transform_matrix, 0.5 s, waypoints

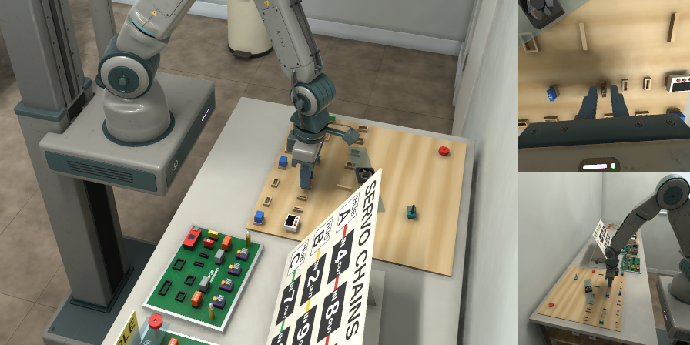R 466 -27 886, 0 0 -100, -2 -100 0, 21. Base. Camera 653 -1046 1835, -21 71 -67, 96 28 0
matrix: 1.000 -0.019 0.001 0.466 -0.019 -1.000 0.002 -0.027 0.001 -0.002 -1.000 0.886; gripper: 0.021
base: 0.000 0.000 0.000

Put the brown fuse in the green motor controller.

matrix: 1.000 -0.019 0.002 0.466 -0.019 -1.000 0.002 -0.026 0.002 -0.002 -1.000 0.881; gripper: 0.000
